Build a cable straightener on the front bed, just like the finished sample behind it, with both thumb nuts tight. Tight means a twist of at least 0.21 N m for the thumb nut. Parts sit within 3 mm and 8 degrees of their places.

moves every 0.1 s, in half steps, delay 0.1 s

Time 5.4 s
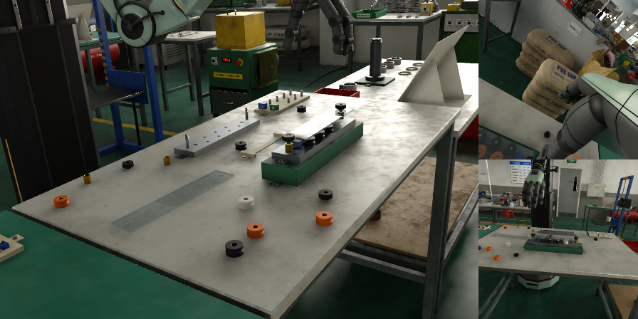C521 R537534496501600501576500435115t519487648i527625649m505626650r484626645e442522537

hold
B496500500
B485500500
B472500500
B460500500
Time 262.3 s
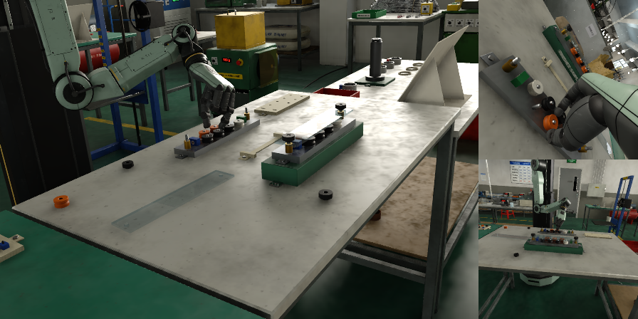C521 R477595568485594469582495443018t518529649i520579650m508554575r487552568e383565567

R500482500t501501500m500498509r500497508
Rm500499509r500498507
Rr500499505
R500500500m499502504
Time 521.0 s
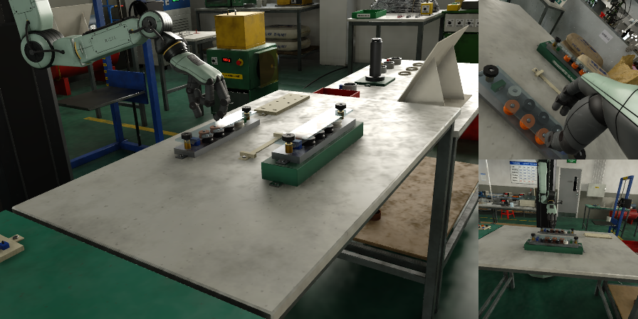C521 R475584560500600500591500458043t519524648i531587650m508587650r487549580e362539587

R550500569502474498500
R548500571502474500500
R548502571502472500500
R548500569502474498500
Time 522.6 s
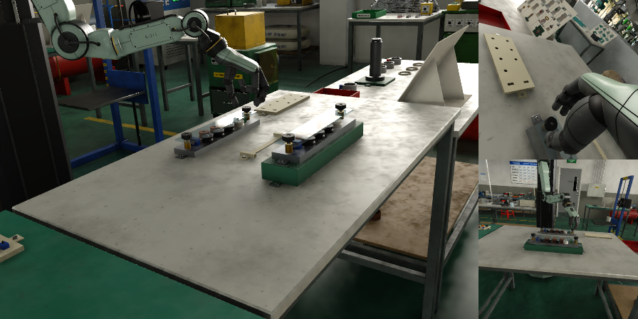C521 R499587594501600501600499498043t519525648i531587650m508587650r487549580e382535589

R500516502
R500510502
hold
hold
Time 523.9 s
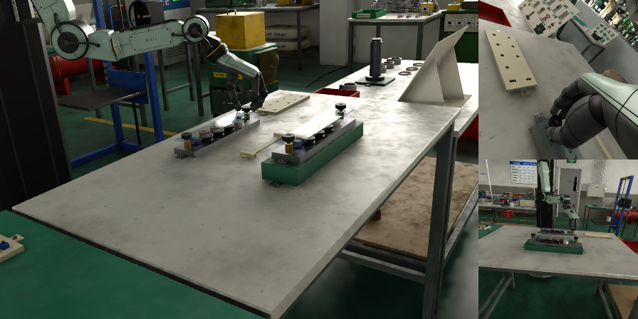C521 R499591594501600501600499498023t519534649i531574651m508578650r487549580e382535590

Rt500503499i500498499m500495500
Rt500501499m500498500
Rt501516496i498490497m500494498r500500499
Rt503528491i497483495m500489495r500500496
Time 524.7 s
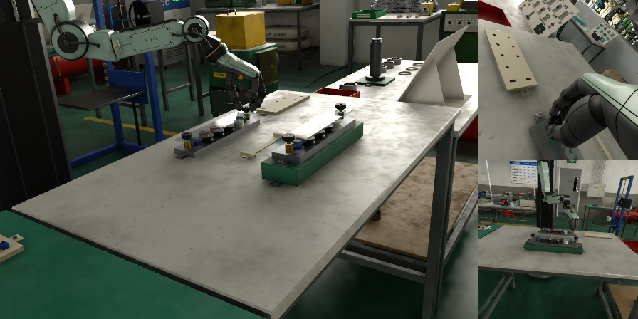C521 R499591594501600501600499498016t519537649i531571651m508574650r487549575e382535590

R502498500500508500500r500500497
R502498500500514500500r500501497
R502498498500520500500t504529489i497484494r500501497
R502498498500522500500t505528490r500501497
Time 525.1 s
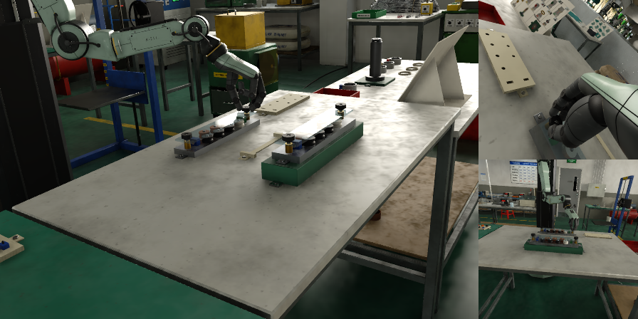C521 R499591594501600501600499490016t518537649i531570650m508574650r487549571e382535590

R502500498500524500500t506531489i497483494m500486494
R502500498500524500500t508535487i496482493m499484493r500501498
R502498498498524500500t509538484i495482492m499483491r500502499
R500500498498526500500t511538484
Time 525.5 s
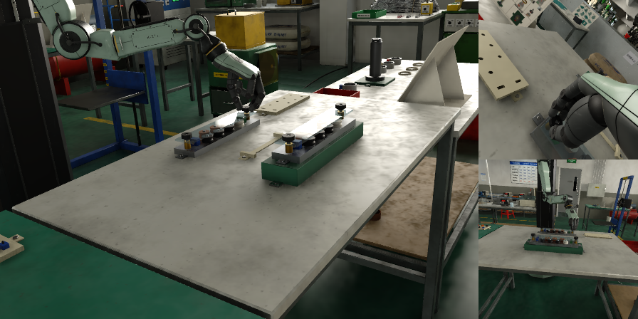C521 R499591595501600501596499473015t515537648i532568650m508574650r487550568e382535592

R500500496500526500500m499482491
R499498494500526500500t514538485
R497498494500526500500t516538484
R497498492500524500500
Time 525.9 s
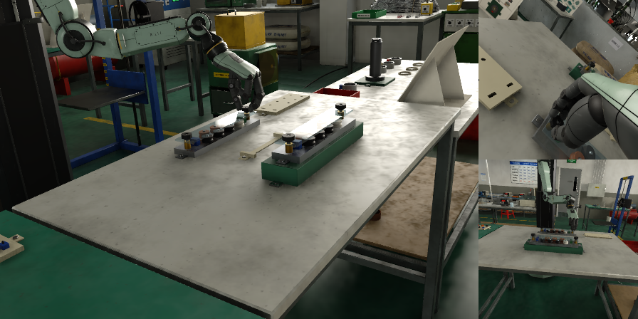C521 R500591595501600501590499456014t511538648i531568650m508575650r487552568e383534593

R497498492498518502500t518538484
R497498492498512502500
Rt519538484m499480491
hold
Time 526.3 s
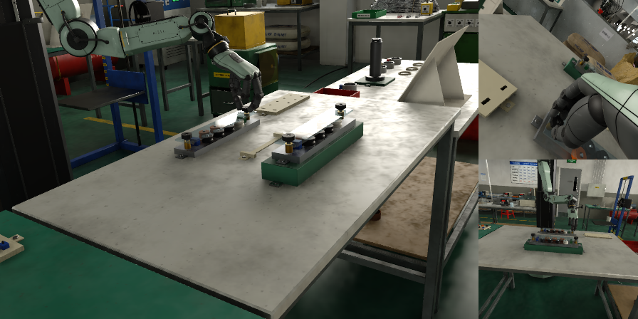C521 R500591595501600501585500447015t512538648i531568650m508575650r487552568e385534594

hold
Rt519539484i496482493
hold
Rt520539483i496481492
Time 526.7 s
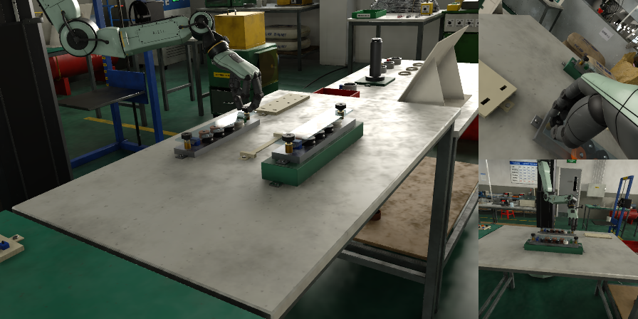C521 R500591595501600501585500447015t513538648i531569650m508575650r487552568e385534594

hold
hold
hold
Rt519539483
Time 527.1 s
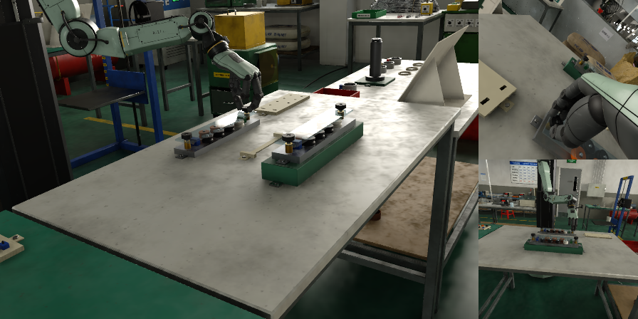C521 R500591594501600501585500447015t515537648i531569650m508575650r487552568e385534594

hold
hold
hold
Rt519539482
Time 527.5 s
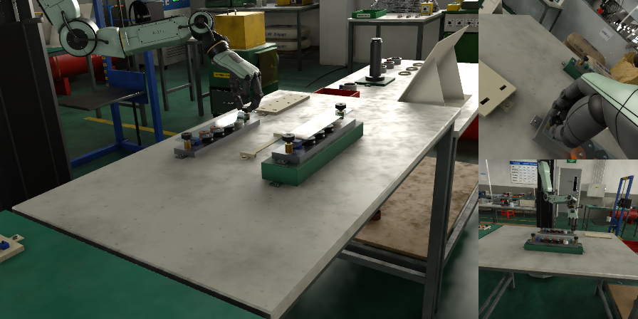C521 R500591594501600501585500447015t516537648i531569650m508575650r487552568e385534594

hold
hold
hold
Rt519539482i495479491
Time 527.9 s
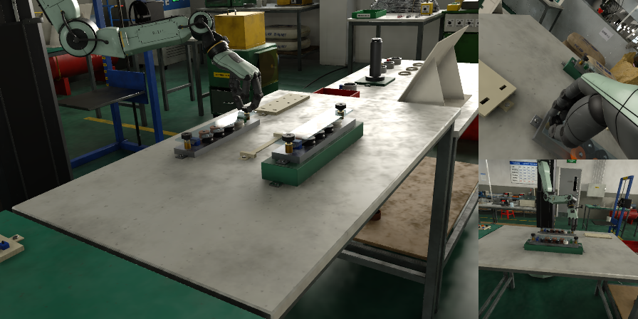C521 R499591594501600501585500447015t517537648i531570650m508575650r487552568e385534594

Rt513526491i497486495m499487494
Rt503506499i499497499m500497499
Rt499500500i501500500m500501500
R500500496t500499500i500501500
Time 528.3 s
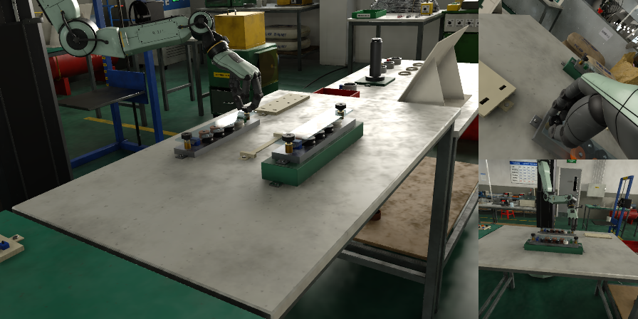C521 R499590594501600501585500447017t517536649i532570651m508575650r487552568e385534594

Ri499501500m500501500
Rt501500500m500501500
Rt502498500i499504500m500504500
Rt503495499i500510499m500507500r500498504
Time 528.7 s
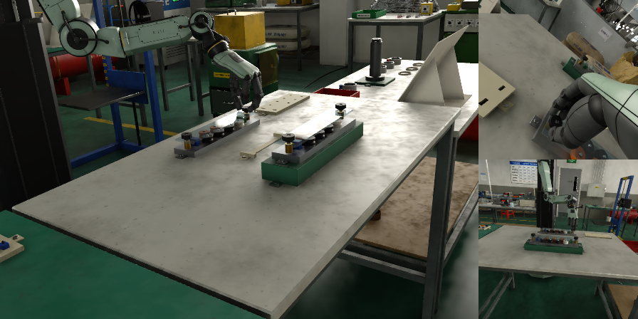C521 R500590594501600501584500446021t516534649i532572651m508577650r487552568e385534594

Rt504492499i500515498m500510500r500499506
Rt502491500i499515499m500511500r500499506
Rt501492500m500509500r500499506
Ri499504501m500505500r500498505
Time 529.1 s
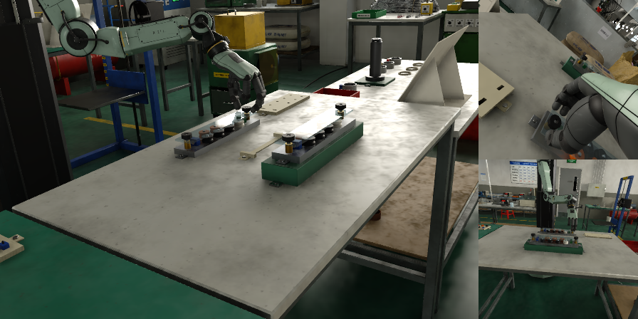C521 R499590594501600501584500446044t520525648i531588649m508588650r487550574e385534594

Rt500498500m500501500r500498505
Ri500499500m500498500
Ri500499500
Rm500499500
R500496500
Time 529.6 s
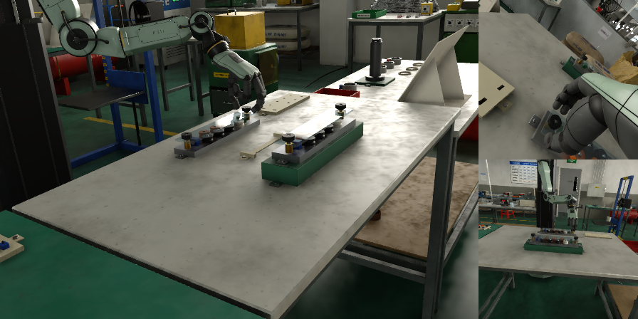C521 R499591594501600501584500446048t520522648i530590650m508590650r487548580e385534594

R500490500
R500484500
R500478500
R500478500
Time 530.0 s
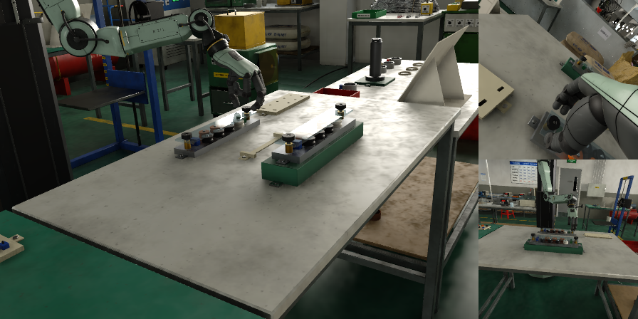C521 R499588594501600501584500446048t520522648i530590650m508590650r487548580e385534594

R500486500
hold
hold
R496488498t500499500i500501500m500501500
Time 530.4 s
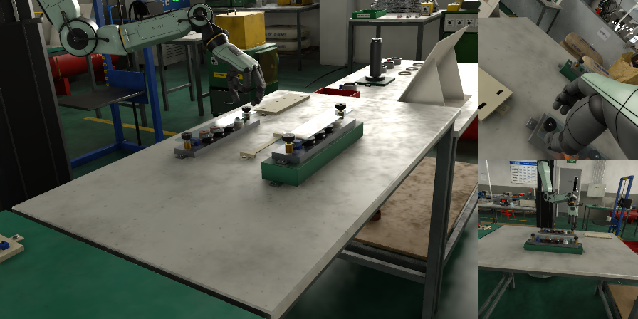C521 R499585594501600501584500446048t520522648i530590650m508590650r487548580e385534594

R491472495t500496500i500505500m500505500
R483458492t500492500i500508500m500508500
R474452487t500490500i500510500m500510500
R463456474t500489500i500511500m500510500
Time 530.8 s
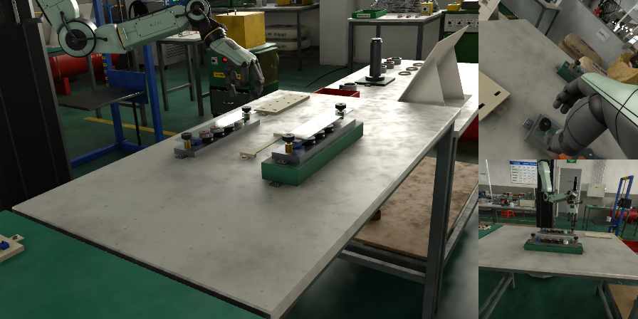C521 R497580593501600501584499446056t519519648i530594650m508594650r487548580e384534594

R451466461t500489500i500511500m500511500
R444468454t500489500i500511500m500511500
R444468454t500488500i500511500m500511500
R445470456t500488500i500511500m500511500
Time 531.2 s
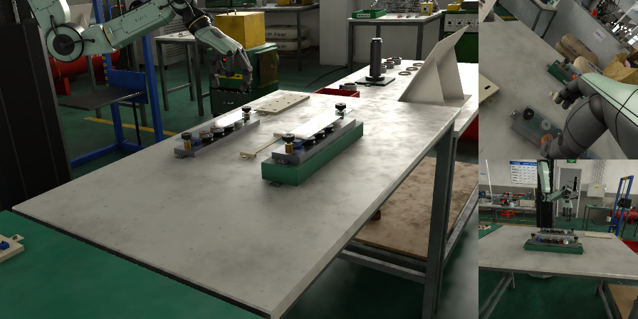C521 R487571585501600501584499446083t519505649i531608650m508608650r487548580e375537591

R444470454t500489500m500511500
R447468456t500490499i500506500m500511500
R446468454i500505500
R444468454i500505499
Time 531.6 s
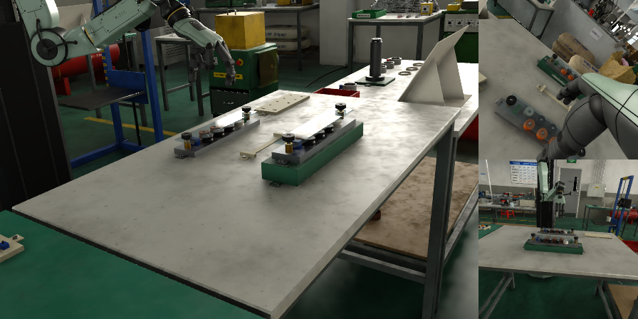C521 R475564575502600501584499446112t519490648i531620650m508622650r487548580e366539589

R445468456i500503499
R445468458
R449470458
R458476467
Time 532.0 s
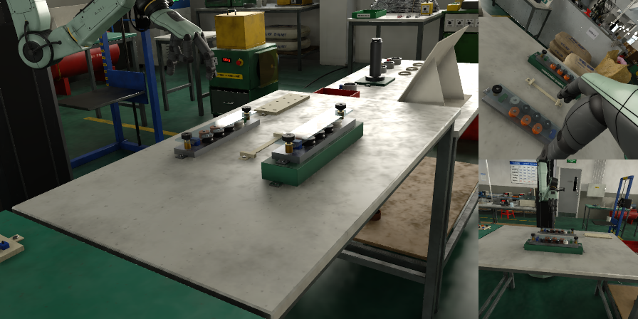C521 R462556565502600501584499446115t519487648i531623650m508626650r487548580e358540589

R471484477
R486492487
hold
hold
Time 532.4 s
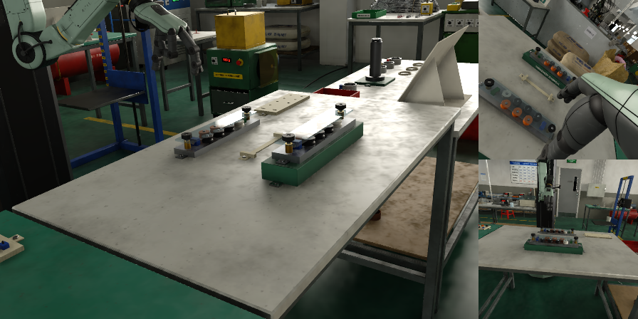C521 R455553560501600501584499446115t519487648i531623650m508626650r487548580e355540589

hold
hold
hold
hold
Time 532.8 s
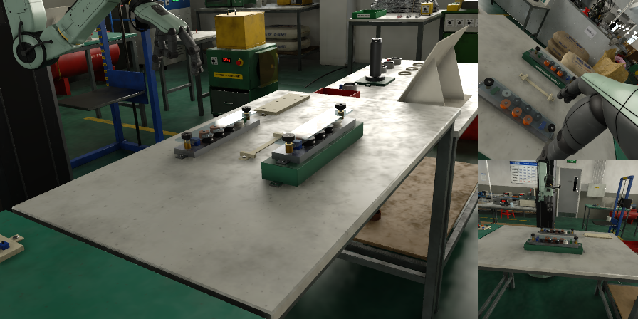C521 R456553560501600501584500446115t519487648i531623650m508626650r487548580e355540589

hold
hold
hold
hold
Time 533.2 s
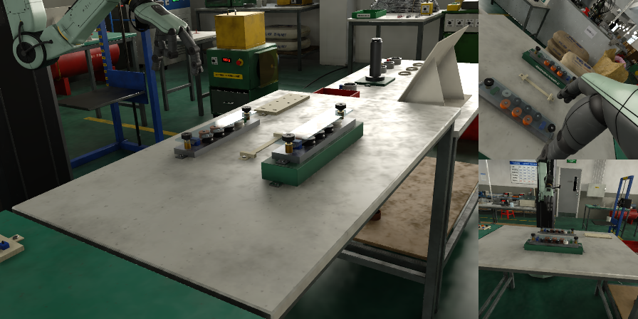C521 R456553560501600501584500446115t519487648i531623650m508626650r487548580e355540589

hold
hold
hold
hold
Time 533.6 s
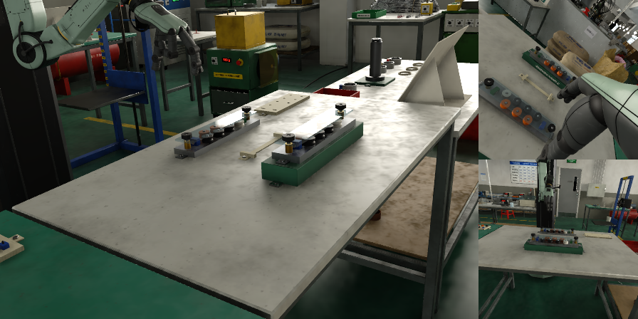C521 R456553560501600501584500446115t519487648i531623650m508626650r487548580e355540589

done
